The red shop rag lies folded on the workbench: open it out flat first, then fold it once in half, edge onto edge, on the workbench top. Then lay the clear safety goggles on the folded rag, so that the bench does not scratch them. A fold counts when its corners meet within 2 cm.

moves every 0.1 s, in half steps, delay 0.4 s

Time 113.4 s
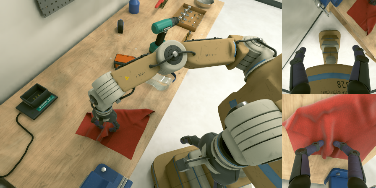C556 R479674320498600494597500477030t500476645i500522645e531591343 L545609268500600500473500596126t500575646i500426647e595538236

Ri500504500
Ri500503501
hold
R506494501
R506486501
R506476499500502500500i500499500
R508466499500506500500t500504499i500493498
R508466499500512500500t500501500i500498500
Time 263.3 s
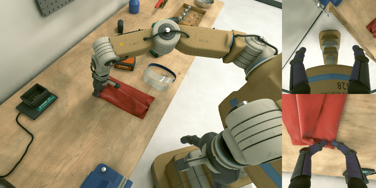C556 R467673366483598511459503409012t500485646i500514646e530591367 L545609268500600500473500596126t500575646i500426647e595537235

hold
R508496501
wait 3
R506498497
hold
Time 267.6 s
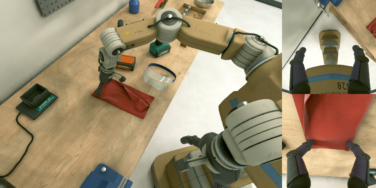C556 R472674375483598509459501409093t500448646i500558646e534590382 L545609268500600500473500596126t500575646i500426647e594537235

R507498505t500492499i500505500
R506498503t500493499
R506500503500500500500t500495500i500505500
R506500501t500499501
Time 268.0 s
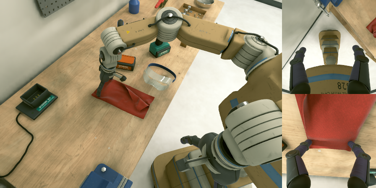C556 R472674376483598509459501409104t500442646i500563646e534589383 L545609268500600500473500596126t500575646i500426647e594537235

R506498501i500502501
Rt500501500i500499501
Ri500498501
R504500497i500497501
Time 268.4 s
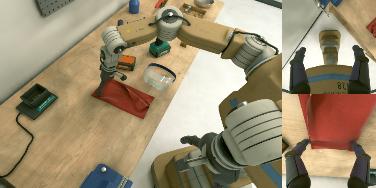C556 R473675378483598508459501409118t500434646i500568646e535589384 L545609268500600500473500596126t500575646i500426647e595537235

Rt500499500i500496501
Ri500496501
Ri500495501
Ri500495501
R506498501i500495501
Ri500494501
hold
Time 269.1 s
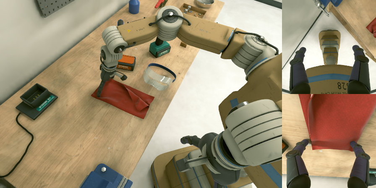C556 R473675377483598508459500409117t500434646i500568646e535590385 L545609268500600500473500596126t500575646i500426647e594537235

Ri500494501
hold
R504492499500500500500
R504486499502500500500
R504476499t500511500i500488500
R506462499i500489500
R507452495500502498500t500510500i500489500
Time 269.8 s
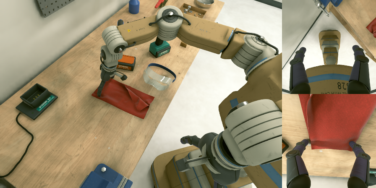C556 R473675377483598508459500409114t500434646i500565646e535589385 L545609268500600500473500596126t500575646i500426647e595537235

R511456490t500506500i500489500e498474488
R514466484500504498500t500505500i500489500e498476488
R521478479500508498500t500506500i500489500e501482496
R526488472497510496500t500508500i500488500e499488492
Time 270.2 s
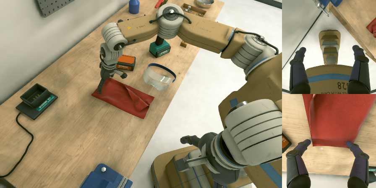C556 R473670378483598509459501409095t500443646i500554647e535587386 L544609268500600500473500596126t500575646i500426647e595537235

R528494470497510496500t500509500i500488500e499490492
R526494470497508496500t500509500i500488500e499492492
R528494468497508496500t500508500i500487500e499492492
R528494468497510496500t500511500i500487500e499492492
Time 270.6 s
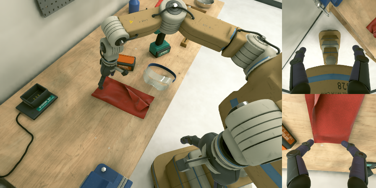C556 R475664375484598509456501410075t500450646i500541647e536582385 L545609268500600500473500596126t500575646i500426647e594537235

R528494468497510496500t500512500i500487500e499490490
R528496470497510496500t500512500i500494500e498488488
R528494470497508496500t500512500i500495500e499490490
R528494470497508496500t500512500
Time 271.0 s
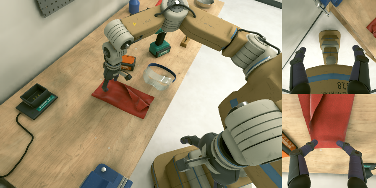C556 R480663369487599508451500413049t500461646i500527647e536579385 L545609268500600500473500596126t500575646i500426647e595538235

R528496468497510496500t500507498i500486495
R526496470497510496500t500504500i500499500
R526494468497510496500t500502500i500502500e498490486
R528494470497510496500e498486484
